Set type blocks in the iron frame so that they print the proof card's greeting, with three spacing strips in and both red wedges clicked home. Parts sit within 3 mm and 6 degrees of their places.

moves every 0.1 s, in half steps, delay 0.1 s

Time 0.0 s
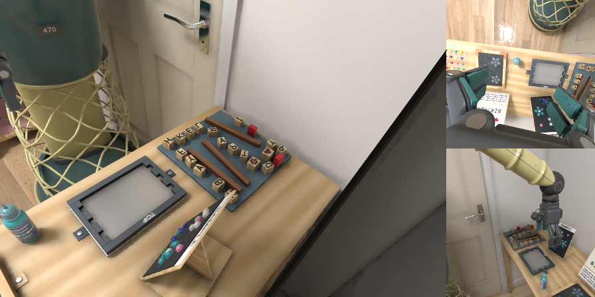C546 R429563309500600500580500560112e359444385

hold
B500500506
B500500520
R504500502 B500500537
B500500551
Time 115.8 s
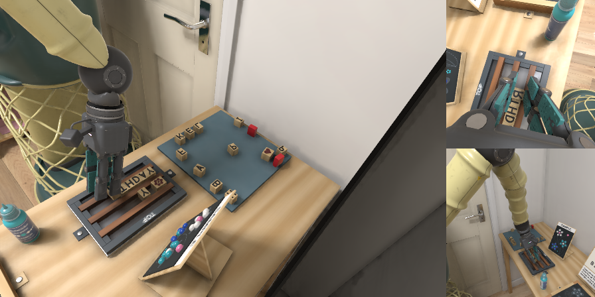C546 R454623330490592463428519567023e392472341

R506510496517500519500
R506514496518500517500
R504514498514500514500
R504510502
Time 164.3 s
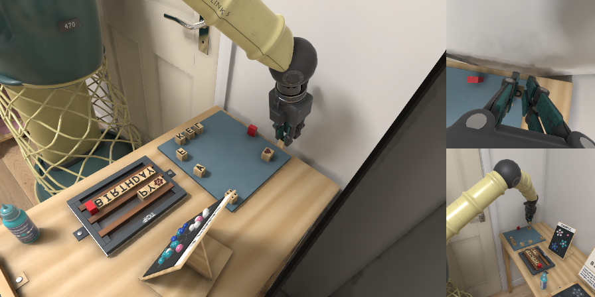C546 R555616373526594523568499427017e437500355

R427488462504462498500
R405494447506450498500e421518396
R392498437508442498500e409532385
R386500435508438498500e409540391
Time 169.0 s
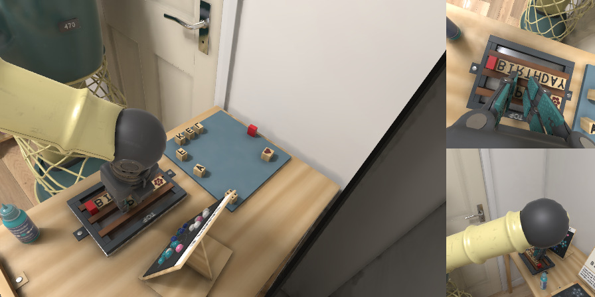C546 R466626327475594523568500574022e375514304

R520470515500520500511e500492504
R545478531500544500500e516490508
R569486548500570500500e532484517
R584492560500586500500e541478523
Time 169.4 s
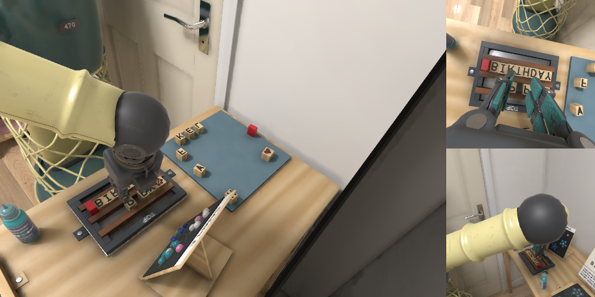C546 R473620332482594529584500555033e378510306

R590498567500592500500e545474527
R590504569500592498500e551468535
R588510567500590498500e557460546
R576512556500578498500e557460548
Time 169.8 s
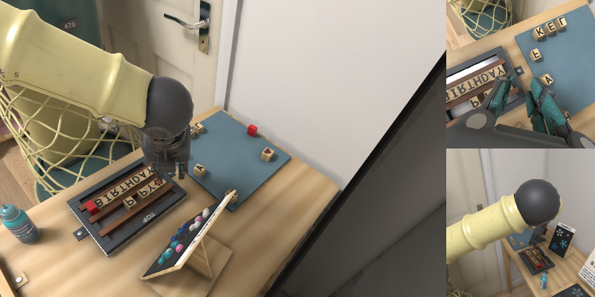C546 R492620346503594534600500490033e390503314

R563512546500564498500
R539510529502542498500
R520506515500522498500
hold
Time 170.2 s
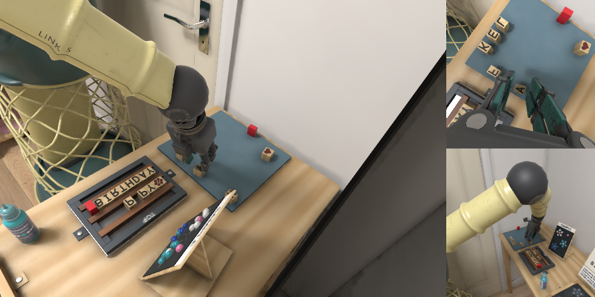C546 R503622355516594530588501452033e398497322

R502500502
hold
hold
hold
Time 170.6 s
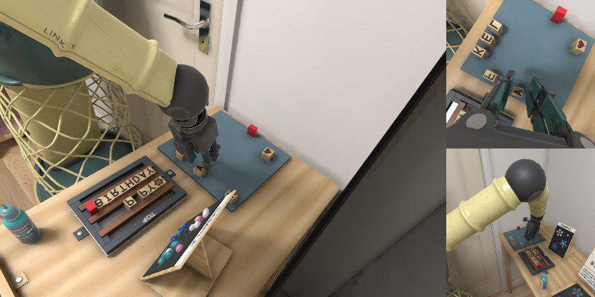C546 R504622355517594529587500450033e398496323

R500506502
R502512504
R502518502
R500518500
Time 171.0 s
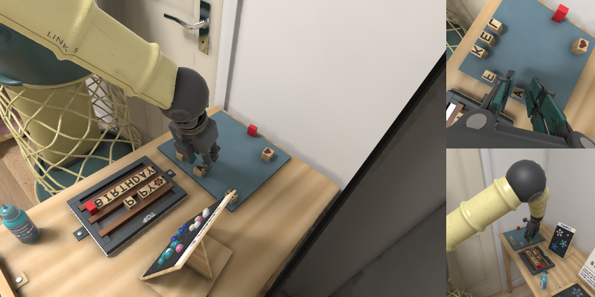C546 R504625355517594529587500451033e400498323

R500512500
R500506500
hold
hold
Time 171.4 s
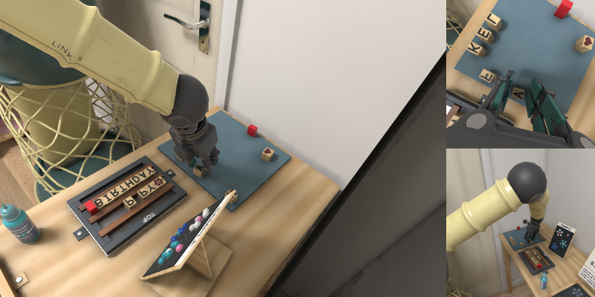C546 R504627355517594529587500451033e400498323

R500498500500500500483
hold
hold
R502500502
hold
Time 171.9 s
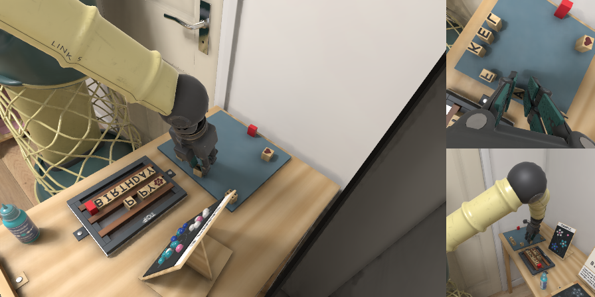C546 R504627355517594529587500451023e400498322

R500500502500500500492
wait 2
R500500500
R500496500
R500472500e486492498
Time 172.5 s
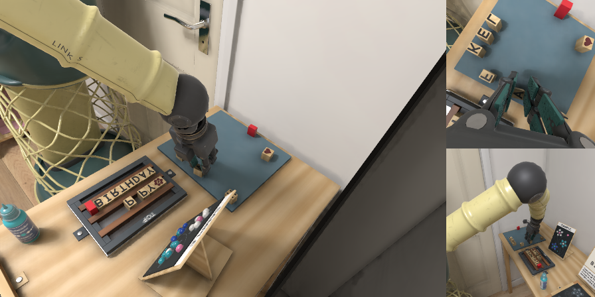C546 R504627355517594530587500451023e400498323

R500448498
R498448498500498500500
R496464498500492500500
R492478490500480498500
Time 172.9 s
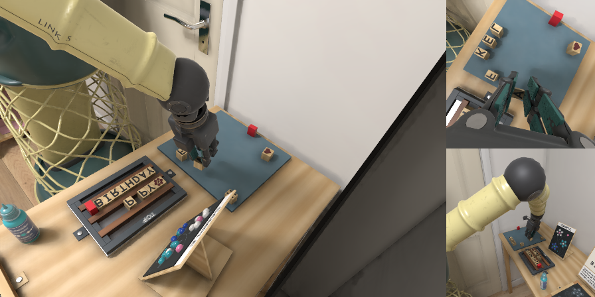C546 R504618355517594530587500451023e397495323

R484486484500466498500
R473494475500446498500e473544459
R467498467498428496500e471556453
R461500461500416494500e475558455
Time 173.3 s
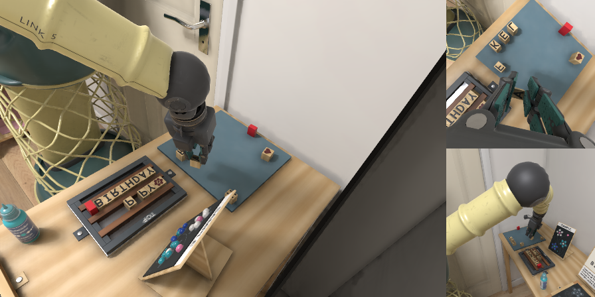C546 R500615352511594533597498475023e392499318

R455500459500406494500e481556461
R453500457502400494500e487550470
R451502457502398494500e493542478
R453502459504400496500e494532484
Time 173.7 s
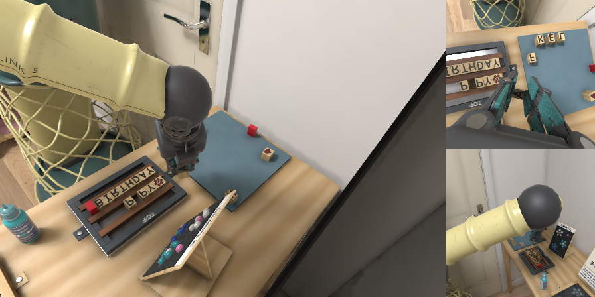C546 R490615341490594534586491550023e386513308

R451500461504400496500e496526488
R453500461504398498500e496520490
R451500461504398498500e494514492
R453500463506400500500e492508494
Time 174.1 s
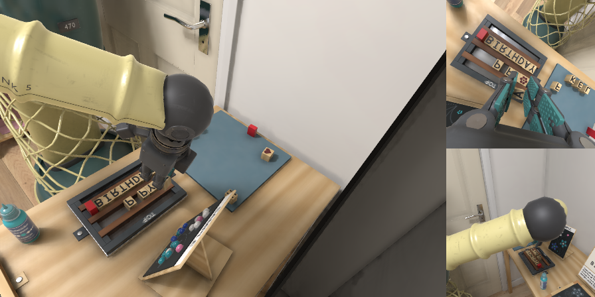C546 R480615333473593524537487592023e384517305

R453500465506404502500e488506494
R455498471504410502500e482500493
R459498473504418502500e478498493
R465504479504432504500e480498495
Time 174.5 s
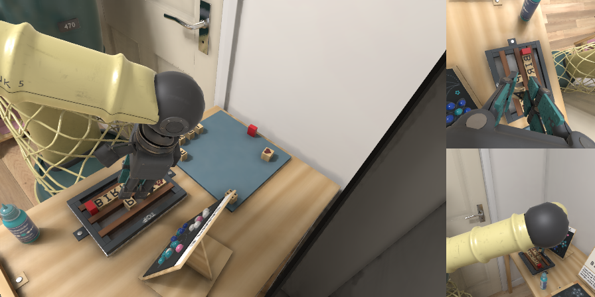C546 R470615325463593505468482593023e381519303

R472512483502446504500e484502496
R480516487502462502500
R486516492502474502500
R492512496500486500500
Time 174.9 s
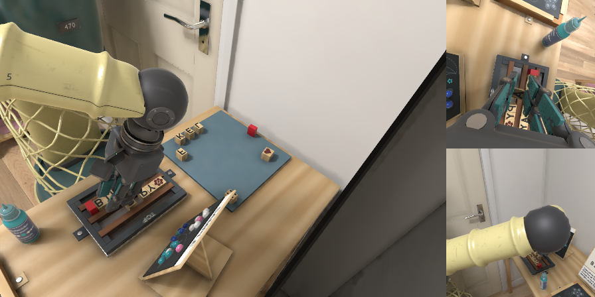C546 R464617321462592491433479572023e377519302

R498508498498494500500
R500502500500498500500
hold
hold
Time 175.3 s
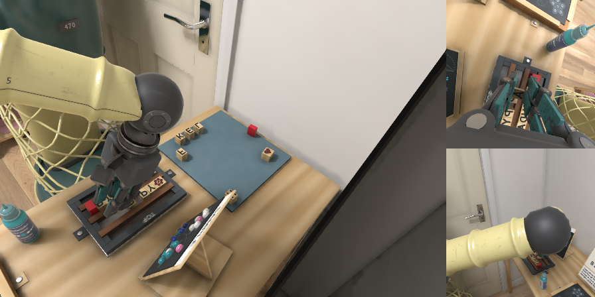C546 R463619320462592488429479567023e376519302

hold
hold
R500510500
R500520500
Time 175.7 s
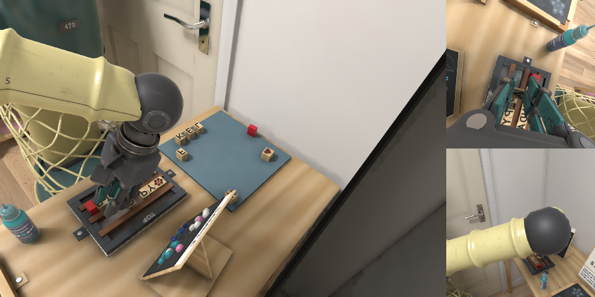C546 R463619320462592489429479567023e376520302

R500522500
R502514500
R504508498496498496500
R504504498492498494500e494504496
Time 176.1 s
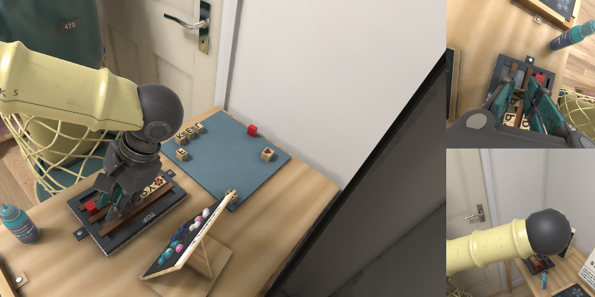C546 R463623320462592489429479567023e378521302

R498504502488500488500
R496508506485500482500
R496512508485500482500
R500512510486500486500
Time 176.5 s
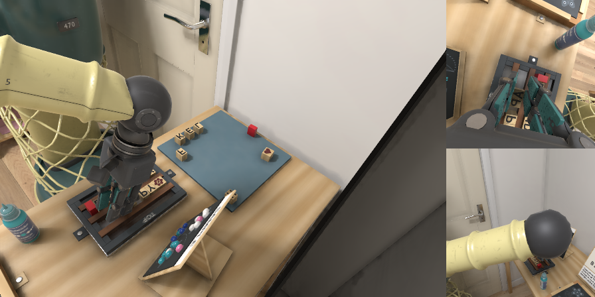C546 R463624320472594479427493568023e375520301

R504510508492500492500
R506506508
R508502510
R510502512
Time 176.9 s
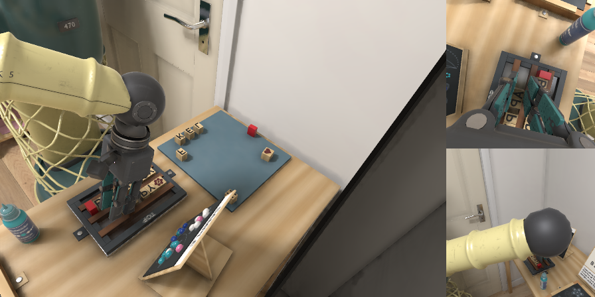C546 R463626322477594475426500568023e374519301

R510502512
R510502510
R506500506
R502500504
